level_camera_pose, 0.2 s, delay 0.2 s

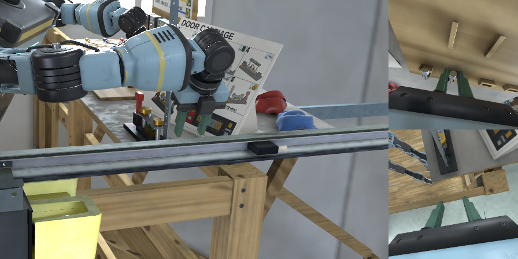R 26 447 1358, -15 93 34, 91 0 41, 45. L -95 519 2087, 36 92 16, -41 0 91, 21. Base. Camera 555, 2 31 95, 100 -8 0
R507612589485593534591500541045 L476630772536592516459500591021 B500500500

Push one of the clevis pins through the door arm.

L476630772536592516459500591000
